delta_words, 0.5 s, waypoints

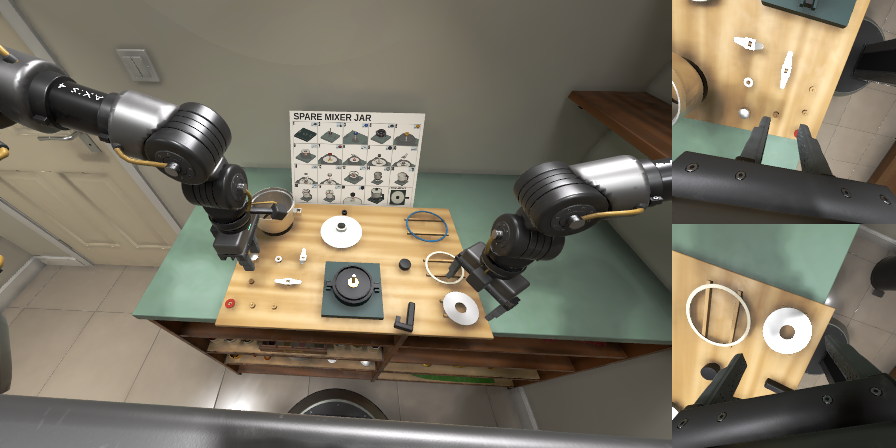R 304 521 241, 0 100 0, 48 0 -87, 102. L -188 463 299, 0 100 0, -4 0 -100, 36. Base. Camera 616, 0 76 65, 100 0 0

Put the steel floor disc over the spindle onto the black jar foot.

R right 3 down 14 near 5 ccw 4 L left 15 down 7 tipaway 0 B500500500
